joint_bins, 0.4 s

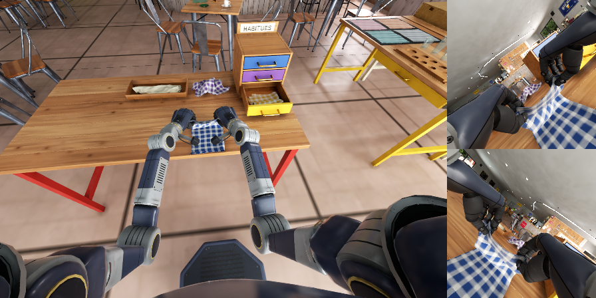R joints -32 25 27 77 17 -30 -30, 659 -38 113, 54 19 -82, 77 28 58, 0, tips 17 47 121, 23 59 126, 5 58 126, -13 52 122, -27 54 109. L joints 1 22 -10 78 25 -30 -22, 660 79 115, 54 -20 -82, -77 28 -58, 0, tips 17 -44 122, 19 -56 126, 4 -52 124, -12 -48 121, -27 -49 110. Torso joints 591. Base. Head -6 54. Camera 106 -7 662, 58 -6 -81, -10 -100 0

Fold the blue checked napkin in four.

122 105 124 136 140 145 127 0 128 128 128 128 128 128 128 128 128 128 128 128 128 128 128 133 106 124 137 138 143 114 0 128 128 128 128 128 128 128 128 128 128 128 128 128 128 128 128 128 128 128 128 128
